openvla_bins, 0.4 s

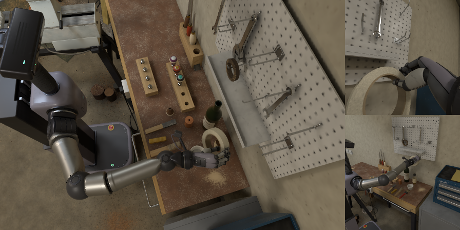R 177 119 849, 80 -27 54, 60 26 -76, 11, tips 13 25 105, 18 48 106, 4 48 105, -11 43 103. Camera 1255, 0 -35 -94

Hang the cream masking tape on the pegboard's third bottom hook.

120 85 71 165 169 141 0 128 128 128 128 128 128 128 128 128 128 128 128
